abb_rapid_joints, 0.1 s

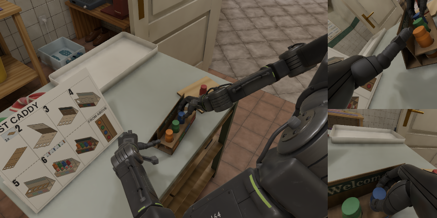R joints 26 35 -71 99 -9 -65 128, 480 -113 89, 30 38 -87, 76 -65 -2, 19, tips 14 23 104, 21 54 105, 5 55 104, -8 36 47, -18 35 42. L joints 22 32 -46 79 66 -28 -34, 525 125 80, 17 -18 -97, -67 70 -24, 38, tips 98 -39 41, 22 -87 105, 4 -93 105, -11 -94 101, -28 -77 91. Torso joints 925. Base. Camera 128 490 838, 41 -56 -72, -80 -60 1
T_ROB_R: MoveAbsJ [26.3,34.8,-71.4,98.7,-9.1,-65.3,127.7], vmax, fine, tool0;
T_ROB_R: g_MoveTo 19.1;
T_ROB_R: Set_thumb [14.0,22.8,104.1];
T_ROB_R: Set_index [21.0,53.9,104.9];
T_ROB_R: Set_middle [5.2,55.1,104.1];
T_ROB_R: Set_ring [-8.3,35.9,46.8];
T_ROB_R: Set_little [-18.4,34.9,42.4];
T_ROB_L: MoveAbsJ [22.2,32.5,-46.3,78.7,66.3,-28.1,-34.0], vmax, fine, tool0;
T_ROB_L: g_MoveTo 38.1;
T_ROB_L: Set_thumb [98.4,-38.9,40.9];
T_ROB_L: Set_index [21.7,-86.5,105.2];
T_ROB_L: Set_middle [3.6,-92.8,104.8];
T_ROB_L: Set_ring [-10.7,-93.8,100.8];
T_ROB_L: Set_little [-27.6,-77.3,90.8];
Set_torso [925.0];
Set_base [0.0,0.0,0.0];

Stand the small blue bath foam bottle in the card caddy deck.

T_ROB_R: MoveAbsJ [26.4,34.7,-71.3,98.6,-8.8,-65.5,127.6], vmax, fine, tool0;
T_ROB_R: g_MoveTo 5.1;
T_ROB_R: Set_thumb [14.0,28.8,102.6];
T_ROB_R: Set_index [20.0,49.9,103.9];
T_ROB_R: Set_middle [5.2,53.1,104.1];
T_ROB_R: Set_ring [-8.4,36.1,46.5];
T_ROB_R: Set_little [-18.0,34.5,42.8];
T_ROB_L: MoveAbsJ [22.3,32.5,-46.3,78.7,66.3,-28.2,-34.0], vmax, fine, tool0;
T_ROB_L: Set_thumb [98.4,-38.8,40.9];
T_ROB_L: Set_index [22.3,-87.4,104.6];
T_ROB_L: Set_middle [3.6,-92.7,105.1];
T_ROB_L: Set_ring [-10.4,-94.4,101.0];
T_ROB_L: Set_little [-27.9,-77.8,90.8];
Set_base [-0.1,0.1,0.0];
